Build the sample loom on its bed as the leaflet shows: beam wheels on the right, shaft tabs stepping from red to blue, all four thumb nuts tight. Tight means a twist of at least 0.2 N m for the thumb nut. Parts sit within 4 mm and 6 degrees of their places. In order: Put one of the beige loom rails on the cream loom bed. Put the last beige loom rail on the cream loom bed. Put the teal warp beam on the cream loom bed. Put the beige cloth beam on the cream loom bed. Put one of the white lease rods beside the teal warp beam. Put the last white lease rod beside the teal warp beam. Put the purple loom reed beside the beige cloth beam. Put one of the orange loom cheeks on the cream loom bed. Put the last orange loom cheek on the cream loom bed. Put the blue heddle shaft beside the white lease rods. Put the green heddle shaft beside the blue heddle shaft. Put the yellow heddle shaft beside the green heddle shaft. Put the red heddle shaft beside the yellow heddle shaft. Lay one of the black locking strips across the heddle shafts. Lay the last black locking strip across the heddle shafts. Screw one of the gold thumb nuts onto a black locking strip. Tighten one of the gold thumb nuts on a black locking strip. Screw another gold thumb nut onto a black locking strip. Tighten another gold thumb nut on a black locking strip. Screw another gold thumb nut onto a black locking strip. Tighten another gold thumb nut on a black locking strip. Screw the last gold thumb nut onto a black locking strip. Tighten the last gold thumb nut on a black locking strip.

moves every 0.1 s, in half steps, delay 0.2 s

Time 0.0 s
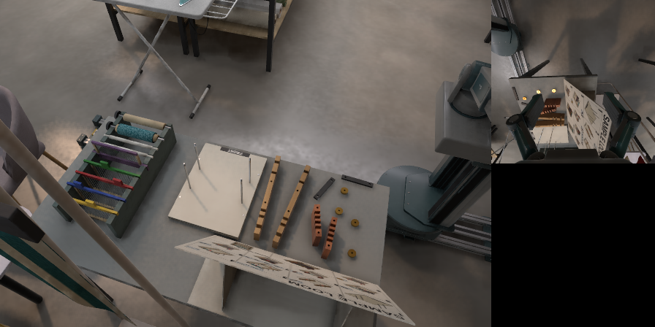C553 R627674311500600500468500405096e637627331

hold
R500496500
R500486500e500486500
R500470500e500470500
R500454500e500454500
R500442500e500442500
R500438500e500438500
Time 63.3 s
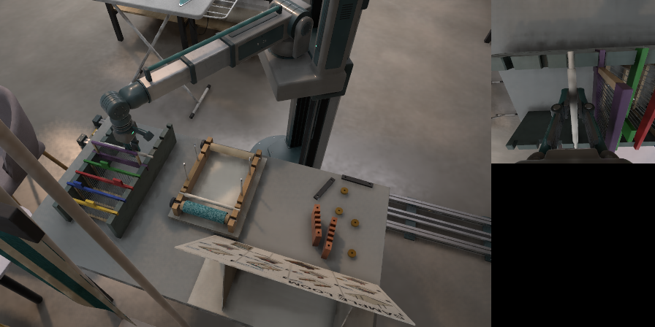C553 R400749452500600500467500406012e419691467

R500480502
R500458502
R502424500
R508398497498500502500
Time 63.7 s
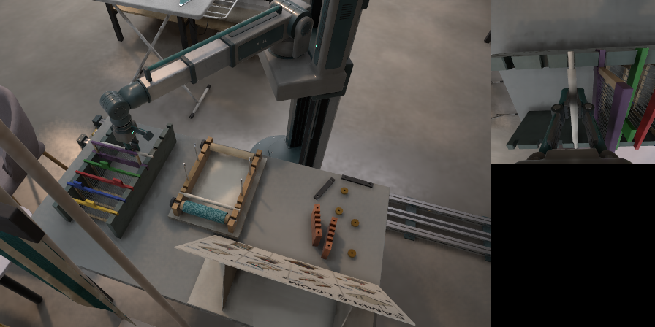C553 R400748452500600500467500405011e419691467

R523382487491498505500
R544380477481498508500
R570400462473500509500
R593424449469500512500
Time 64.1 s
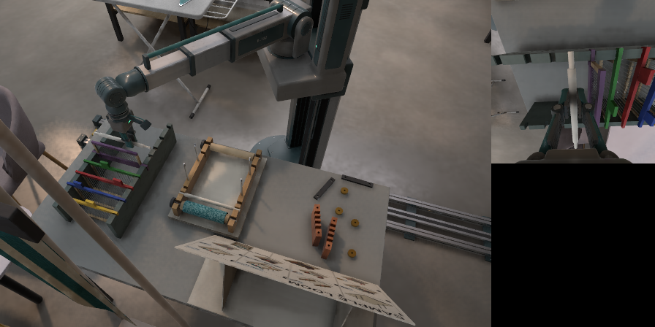C553 R401733452499600499468498405011e421677467

R610452441469500510500
R621474434469500510500
R625490431471500509500
R625502431471500509500
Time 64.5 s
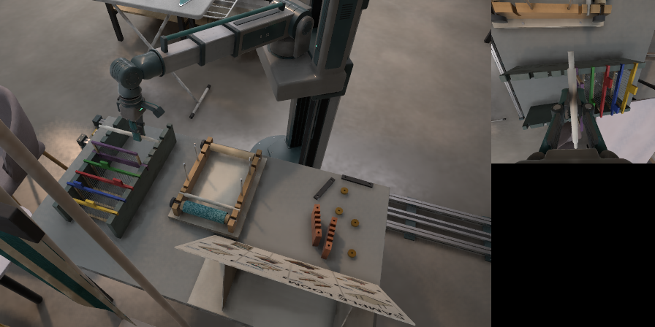C553 R415718444493598482469481407011e437666470

R623516434471500509500
R621528434471500509500
R620540438473500509500
R618548438475498509500
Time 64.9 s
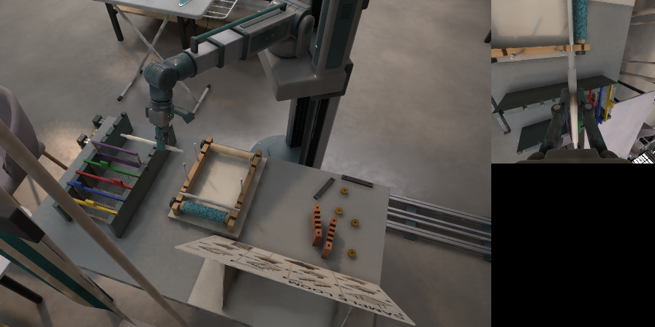C553 R437718432487593466470464412011e460668470

R614554441475498507500
R610558441475498507500
R606566444475500507500
R601576446475500509500
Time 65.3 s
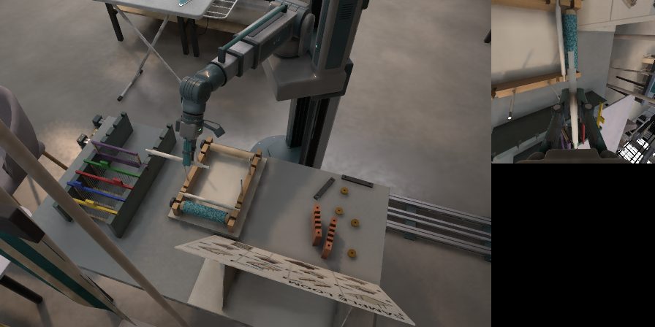C553 R457725421483586452473449418011e480679469

R588590456475500509500
R569596466475498507500
R544590479482498504500
R523574489490500503500
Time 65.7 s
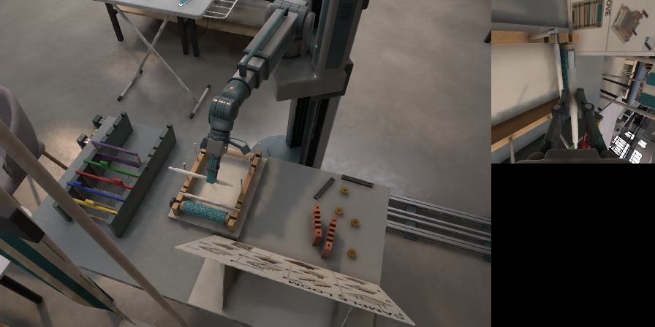C553 R475738412478577440475436427011e497693468

R507550495
R502530500
R500514500500500500500
R500508502
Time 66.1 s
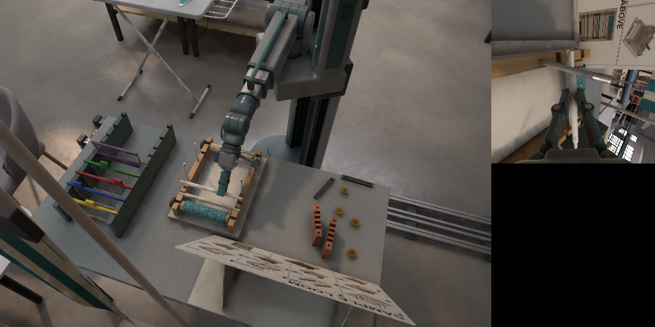C553 R481751409477571433477430433011e503707469

hold
hold
hold
R500514500
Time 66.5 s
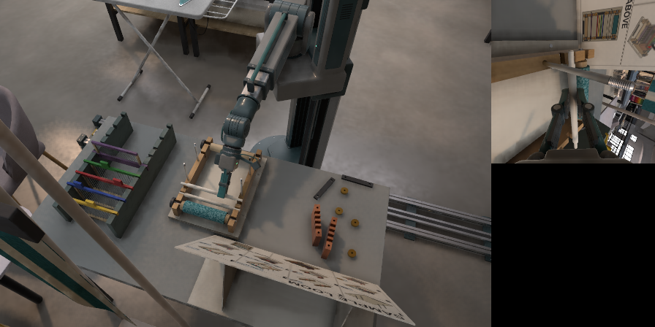C553 R481753409477571433477430433011e503708470

R500528502
R500534500
R500532500
R500520500
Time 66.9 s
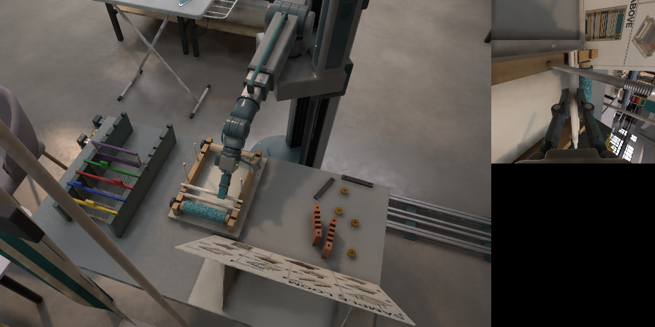C553 R481756409477571433477430433011e503710470

hold
R500502502
hold
hold
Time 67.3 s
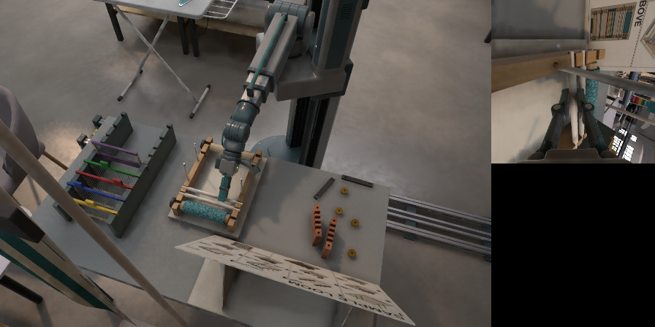C553 R481760409477571433477430433011e503713469

R500500502500500500514
R500500502500500500508
hold
hold
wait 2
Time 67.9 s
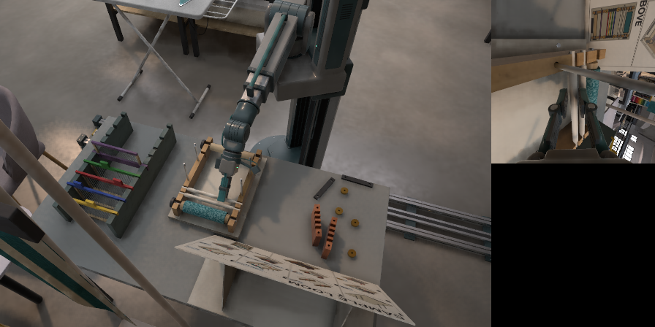C553 R481760409477571433477430433019e503713470

R502494502
R505482509
R506460513
R501434512
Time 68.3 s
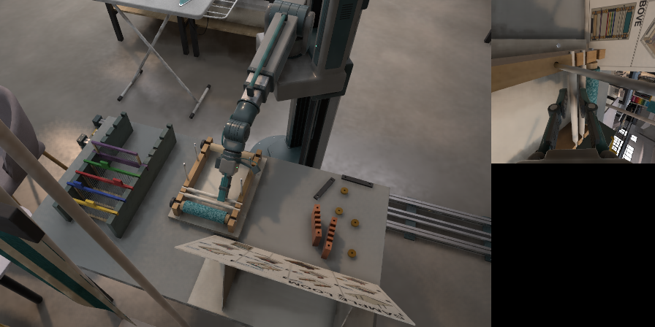C553 R481759410477571433477430433019e503713470

R487414512506500497500
R467400514517500494500
R446398520525500491500
R427404527529500491500
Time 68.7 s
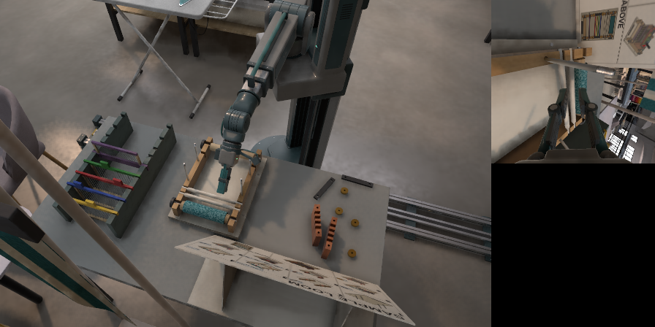C553 R480748412478572435477431431019e503705472

R409418533529500491500
R396432538529500491500
R388446541529500491500
R386458541529500491500
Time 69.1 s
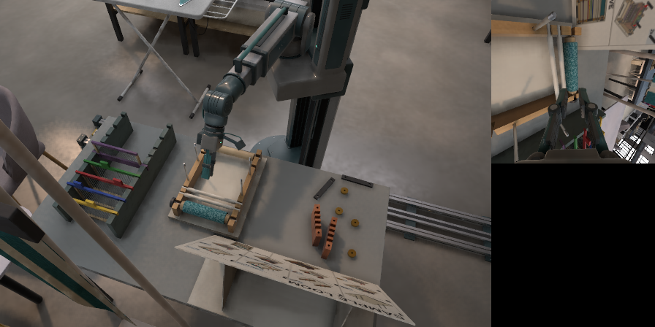C553 R467732417482583448473445421019e492687468

R386468539529500491500
R382474540529500491500
R378480540529500491500
R376488542529500491500
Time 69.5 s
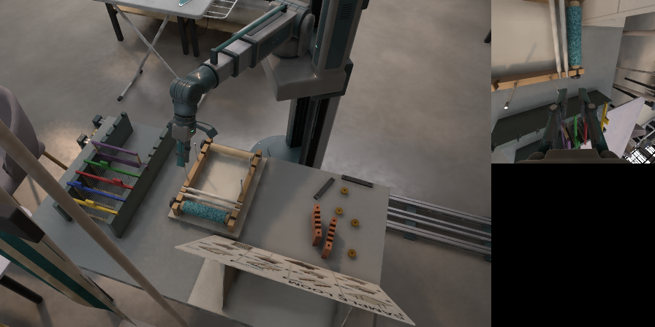C553 R448724424487592463471460413019e472675465

R374496545529500491500
R372500545529500491500
R374506545529502491500
R376510544527502491500
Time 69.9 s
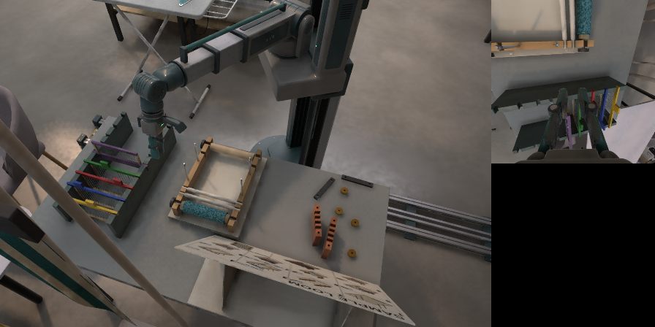C553 R427722431493597479469478408019e450670461

R382512542525500491500
R390514539521500492500
R403512535515500494500
R423512529510500497500
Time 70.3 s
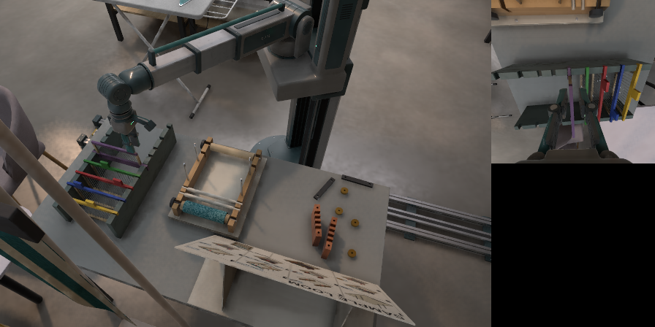C553 R405723438498600494468494405019e427669458

R446508520
R471508511
hold
hold
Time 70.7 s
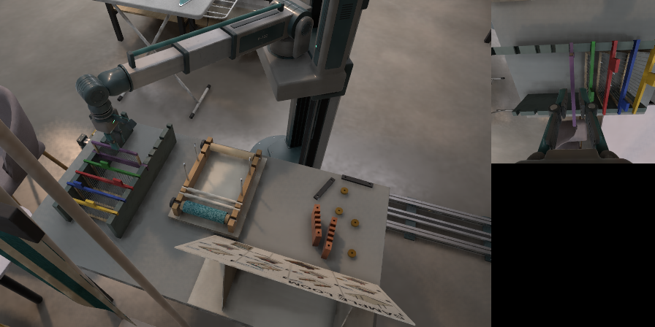C553 R393725443500600500468500405019e412671458

R500500500
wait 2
R500512500
R500524502
R500538502
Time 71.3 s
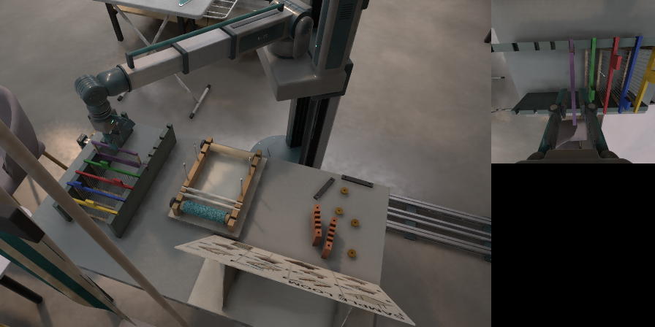C553 R392726443500600500468500405019e411671458

R500542502
R500540502
R500532502
R500518500
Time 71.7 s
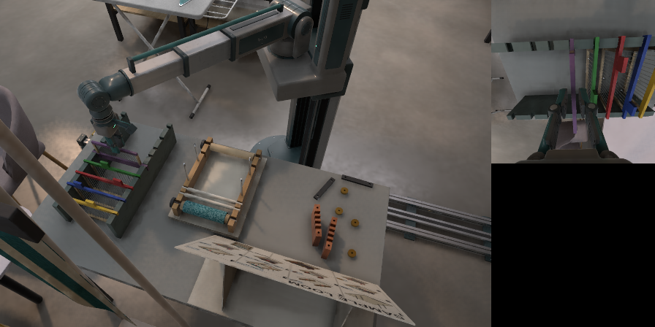C553 R392732444500600500468500405019e411676459

hold
hold
hold
R500500500500500502480
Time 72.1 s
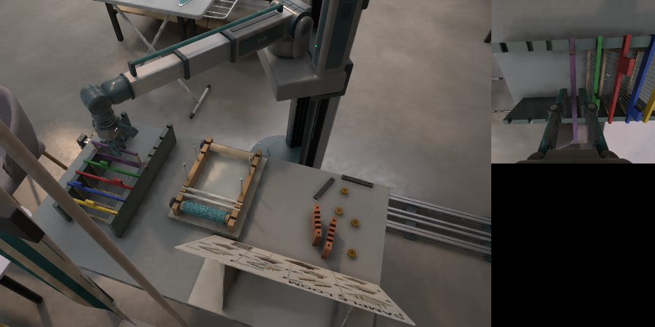C553 R392735444500600500468500405019e411679459

hold
hold
hold
hold
hold
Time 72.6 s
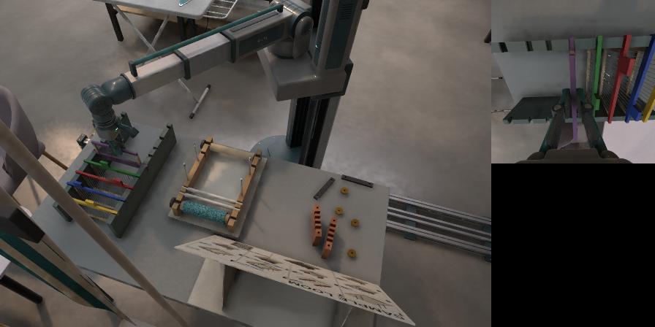C553 R392735444499600500468500405008e411679459

R500498500
R498482500
R500460500
R504432500
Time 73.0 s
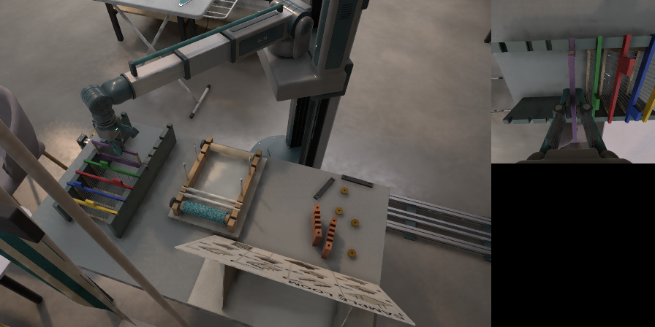C553 R392735444499600500468500405007e411679459

R514408498
R540400501
R569400502
R595414505
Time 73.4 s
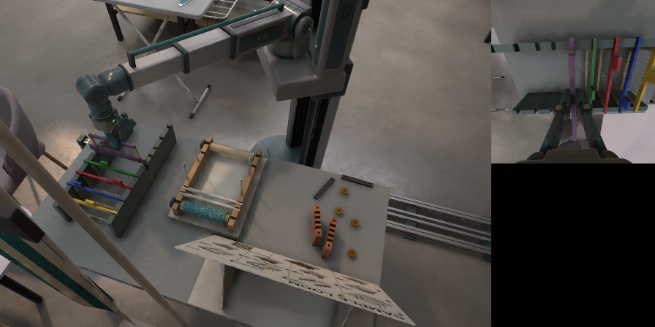C553 R393723444499600500468500405007e412671459

R607428506
R617444505
R623456504
R627466506
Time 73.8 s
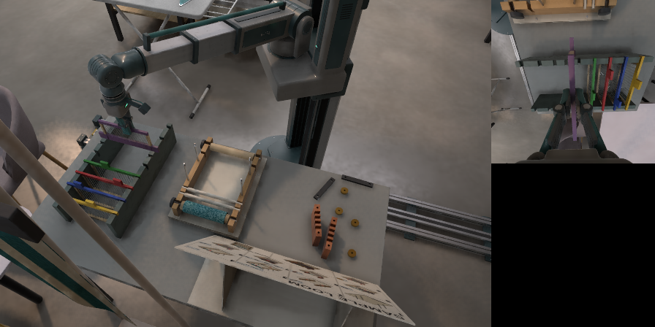C553 R409708444499600500468500405007e425657460

R628474507
R628484507
R629492505
R631498505
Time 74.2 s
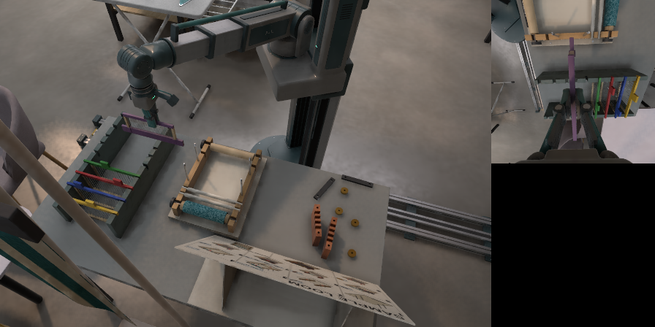C553 R431702446499600500468500405007e445652462

R633506505
R635516505
R633524505
R627536506
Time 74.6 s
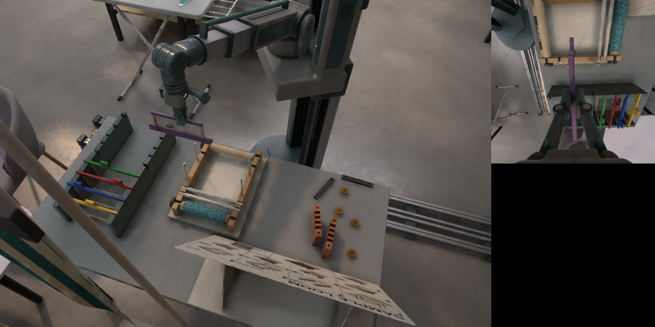C553 R454702447499600500468500405007e465652465

R621546504
R609566504
R597582505
R575596503
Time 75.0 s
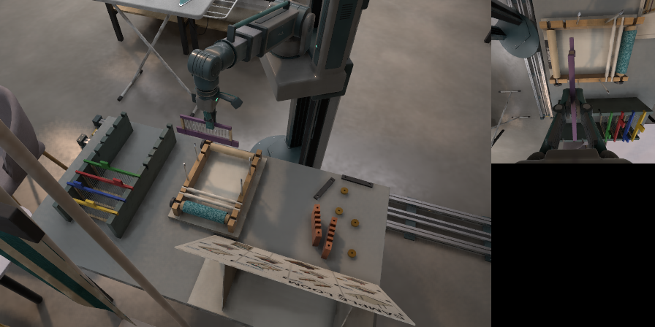C553 R476709447499600500468500405007e485657467

R553600504
R529588503
R512570503
R504544502
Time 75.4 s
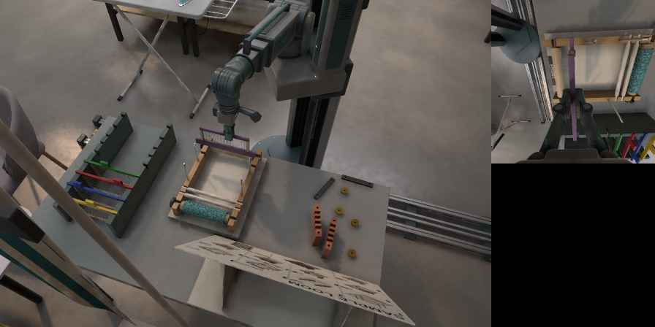C553 R488725448499600500468500405007e498671470

R500524500
R500512500
R498506500
hold
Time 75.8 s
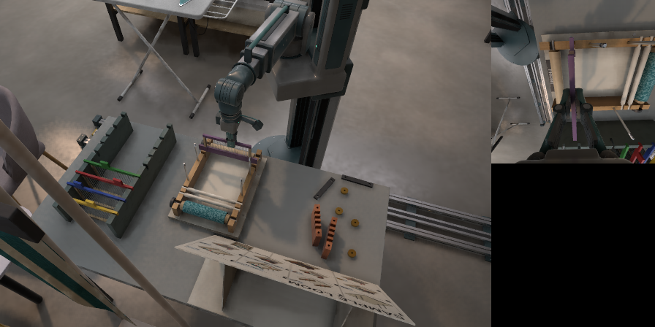C553 R489733448499600500468500405007e499679470

hold
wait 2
R500502498
R500506498
R498508496502502500500
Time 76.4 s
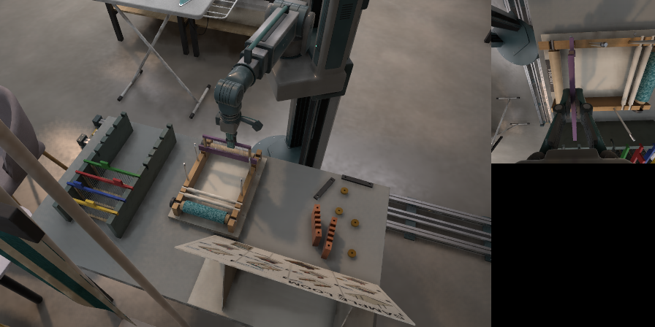C553 R489734448499600500468500405007e499679470

R498510496
R498510498
R498510498
R498510500
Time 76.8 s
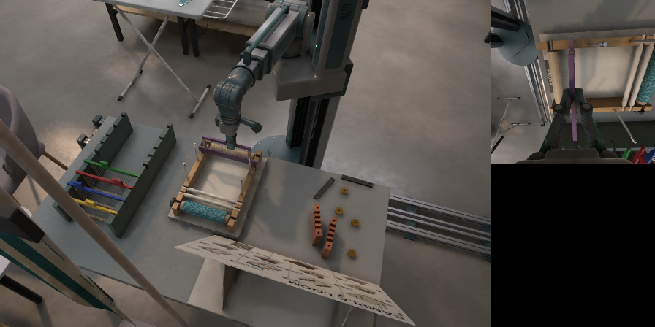C553 R488735448499600501467501405007e499680469

R500510500
R500510500
R502508500
R502510500
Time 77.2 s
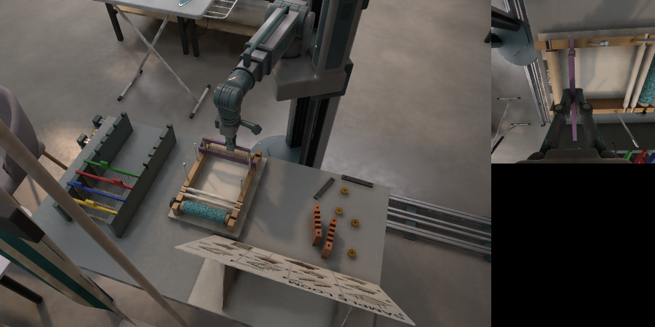C553 R488737448499600501467501405007e499682469

R500514500
R500514500
R500514500
R500512500
